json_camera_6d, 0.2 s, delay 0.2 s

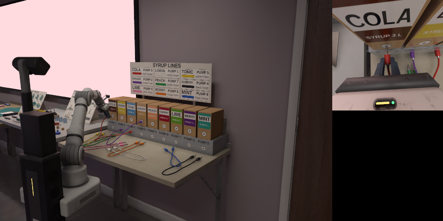R -476 48 2290, 32 75 58, 79 13 -60, 16. Base. Camera 639, 0 -98 -20
{"arm": {"position": [-0.476, 0.048, 2.290], "rotation": [0.521, -0.654, 0.548, 0.791, 0.128, -0.598], "gripper": 0.016}, "base": [0.000, 0.000, 0.000]}

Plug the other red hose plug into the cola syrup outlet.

{"arm": {"position": [-0.469, 0.047, 2.298], "rotation": [0.522, -0.655, 0.547, 0.790, 0.129, -0.599], "gripper": 0.000}, "base": [0.000, 0.000, 0.000]}
